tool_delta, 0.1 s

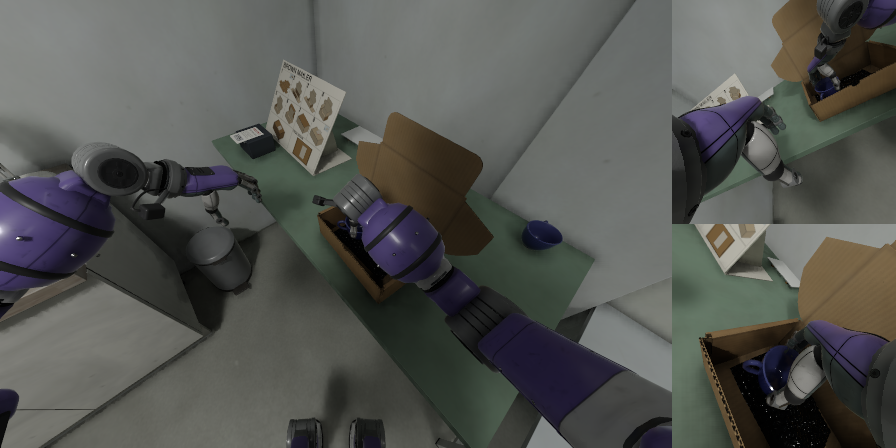R 63 484 401, 0 100 0, 36 0 93, 72, tips 15 6 124, 22 92 126, 4 94 125, -13 89 122. L -218 374 351, 12 99 12, -70 17 -70, 73, tips 15 -3 124, 21 -91 125, 4 -91 125, -12 -91 122. Base. Head 0 51. Camera 1370, 0 77 63, 100 0 0

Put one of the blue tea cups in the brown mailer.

R500500504500500500486t500505500i500498500m500499500r500499500 L500500500500500500501t500500500i500500500m500500500r500500500 B500500500
